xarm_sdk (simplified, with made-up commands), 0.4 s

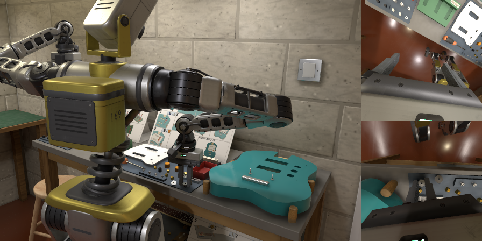R 239 -158 20, 0 0 -100, -3 100 0, 17. L 305 371 322, 0 0 -100, 0 -100 0, 110. Base. Camera -687 -487 503, 90 34 -26, 36 -93 1
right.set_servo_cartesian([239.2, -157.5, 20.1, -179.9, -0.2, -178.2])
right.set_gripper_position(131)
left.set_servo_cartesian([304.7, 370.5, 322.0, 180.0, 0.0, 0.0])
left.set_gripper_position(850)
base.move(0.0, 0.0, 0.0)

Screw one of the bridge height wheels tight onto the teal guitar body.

right.set_servo_cartesian([244.9, -157.4, 57.3, -179.9, -0.2, -178.2])
right.set_gripper_position(0)
